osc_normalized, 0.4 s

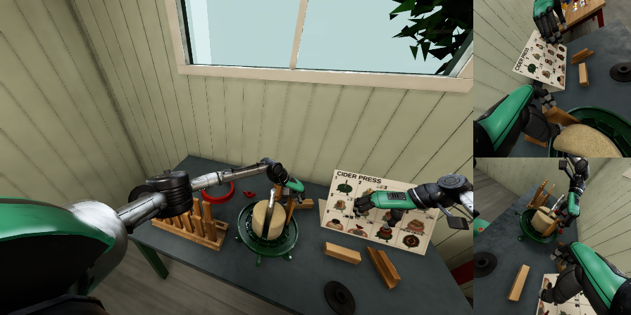R 563 -266 271, 0 0 -100, 13 99 0, 65, tips 15 6 124, 21 87 126, 4 87 126, -13 87 122, -27 89 109. L 571 -2 227, 0 -2 -100, -55 84 -2, 35, tips 14 -22 124, 23 -72 125, 6 -72 125, -10 -40 63, -22 -40 56. Base. Camera 82 35 771, 75 32 -58, 39 -92 0

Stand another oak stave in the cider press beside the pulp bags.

[0.000, 0.000, 0.000, 0.000, 0.000, 0.000, -0.35, 0.000, 0.000, 0.000, 0.000, 0.000, 0.000, 0.000, 0.000, 0.000, 0.000, 0.000, 0.000, 0.000, 0.000, 0.000, 0.001, 0.000, 0.066, 0.000, 0.000, 0.000, 0.26, 0.000, 0.000, 0.000, 0.000, 0.000, 0.000, 0.006, -0.004, 0.000, 0.000, 0.001, 0.012, -0.005, -0.003, 0.009, 0.000, 0.000, 0.000]
